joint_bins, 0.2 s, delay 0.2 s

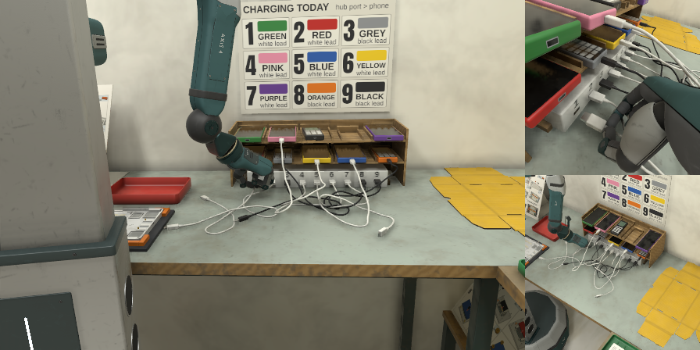R joints 66 78 114 -54 45, 277 -393 835, 48 -2 -88, -18 -98 -7, 0, tips 18 35 107, 19 50 108, 7 45 63. Torso joints 854. Base. Camera -742 -263 1178, 95 -14 -29, -15 -99 -3

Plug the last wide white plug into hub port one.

128 127 125 138 125 0 128 128 128 128 128 128 128 128 128 128 128 128 128
